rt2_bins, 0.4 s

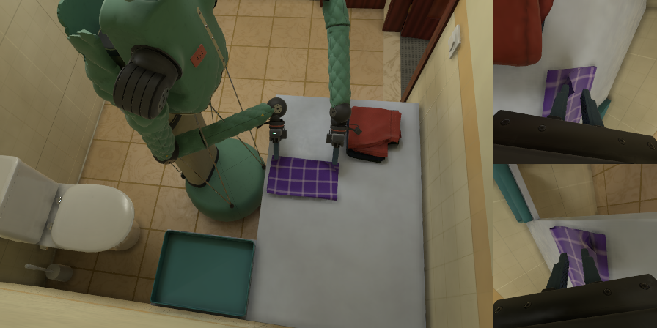R 390 -56 52, 22 -77 -59, -8 59 -80, 22. L 636 -8 52, 15 -79 -60, 12 -59 80, 22. Base. Camera 645 -664 1547, -23 33 -92, 94 33 -11

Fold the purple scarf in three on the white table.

0 128 128 128 128 128 128 203 127 126 128 128 128 128 205 128 128 128
